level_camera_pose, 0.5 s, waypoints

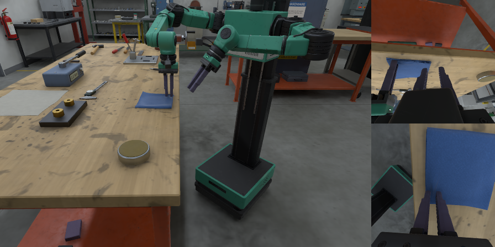R -70 384 949, 0 100 -1, -100 0 4, 11. L 28 311 838, -57 81 -15, 26 0 -97, 24. Camera 1280, 1 49 87, 100 -1 0
R483596487500600499400500504011 L507578459443581485526500403024

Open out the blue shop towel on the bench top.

R482596487500600495400500504001 L506580468434574490517501401024
